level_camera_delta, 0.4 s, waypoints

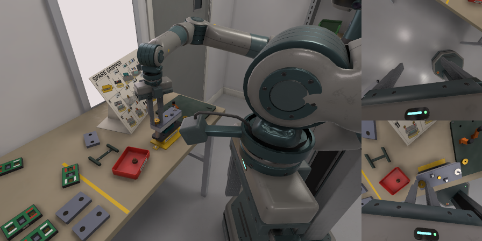R -99 469 652, 0 100 0, 88 0 47, 24. L 97 329 161, 0 100 0, -3 0 100, 128. Base. Camera 604, 0 59 81, 100 1 0

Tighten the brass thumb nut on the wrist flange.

R501500501500521500476 L500500500500500500500 B500500500
